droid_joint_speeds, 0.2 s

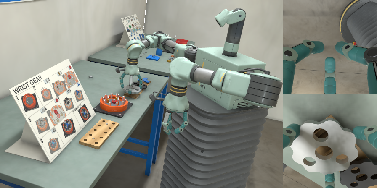R joints 79 96 -81 131 -124 107 -62, 282 -449 47, 0 0 -100, -44 -90 0, 97, tips 0 -55 147, 40 22 146, -59 34 147. L joints 114 40 -103 120 -104 100 -53, 409 165 141, 0 0 -100, -16 -99 0, 21, tips 0 18 146, 16 -9 147, -16 -9 147. Torso joints 315. Base. Camera 1001 924 676, -46 -80 -39, -88 46 11

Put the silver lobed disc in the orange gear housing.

[0.18, -0.46, 0.36, -0.12, -0.11, 0.67, 0.27, 0.43, 0.000, 0.000, 0.000, 0.000, 0.000, 0.000, 0.000, 0.000, 0.000, 0.00, 0.00, 0.00, -0.01, 0.00, 0.00, -0.01, 0.85, 0.000, 0.000, 0.000, 0.000, 0.000, 0.000, 0.000, 0.000, 0.000, 0.000, 0.000, 0.000, 0.00]
